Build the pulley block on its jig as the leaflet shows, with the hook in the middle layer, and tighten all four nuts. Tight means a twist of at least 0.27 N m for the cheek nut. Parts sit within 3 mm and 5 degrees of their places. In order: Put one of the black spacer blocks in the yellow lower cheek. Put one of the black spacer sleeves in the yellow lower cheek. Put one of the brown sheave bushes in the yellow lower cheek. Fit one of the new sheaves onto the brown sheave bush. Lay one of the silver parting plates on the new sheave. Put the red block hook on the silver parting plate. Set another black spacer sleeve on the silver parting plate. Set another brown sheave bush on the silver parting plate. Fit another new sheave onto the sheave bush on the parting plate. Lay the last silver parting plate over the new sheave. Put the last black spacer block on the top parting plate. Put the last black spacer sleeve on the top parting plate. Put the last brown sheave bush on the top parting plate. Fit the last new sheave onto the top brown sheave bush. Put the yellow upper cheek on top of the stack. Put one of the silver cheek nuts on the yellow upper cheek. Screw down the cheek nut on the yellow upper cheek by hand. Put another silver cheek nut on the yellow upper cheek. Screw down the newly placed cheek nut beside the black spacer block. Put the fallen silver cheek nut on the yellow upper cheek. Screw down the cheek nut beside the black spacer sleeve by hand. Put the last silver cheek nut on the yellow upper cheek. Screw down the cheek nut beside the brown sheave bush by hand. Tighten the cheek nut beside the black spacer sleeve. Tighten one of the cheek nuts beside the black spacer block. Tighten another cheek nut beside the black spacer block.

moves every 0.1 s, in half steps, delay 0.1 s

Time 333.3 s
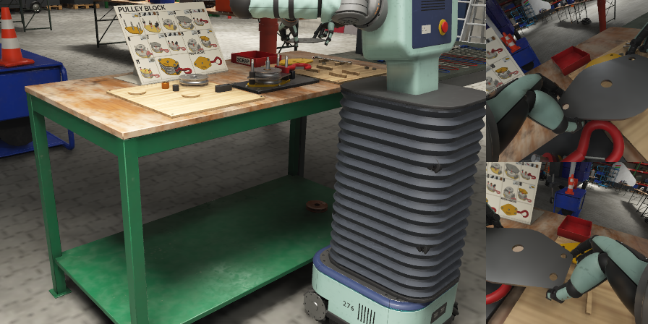C521 R576572760456584469444501583040t511503605i511574605m505537554e676562772 L546571737535591523557499418022t514485604i513436605m505464562e500528646

R450494443t502502500i501498500m500500501e422516492 L456498442498496500500
R451494445500496500500t502501500m500500502 L456498440
R451494445500496498500t502501500i501499500m500499503 L459498439500496498500
R452494443500496498500t502501500i501500500 L459498439
R454494444500496500500t502501500m500499502 L459498439500498500500
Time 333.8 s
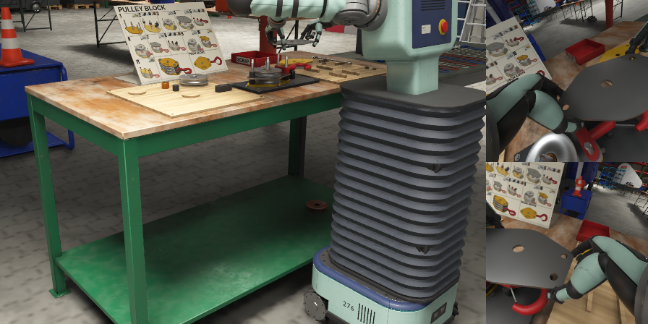C521 R562571745458585468441501581040t511503604i511574605m505537556e655565771 L533571721535590524560498420023t513485604i513436605m505464562e498525624

R453496446500496500500t502501501m500500502 L458496441500496500500i501503499
R453496446500496500500t502500501m500500502 L456494442t500498500
R455494446 L456496442500498500500
R455494446500496502500m500500501 L456498442500496500500
R459498447i501500500m500500501 L458498443i500502500
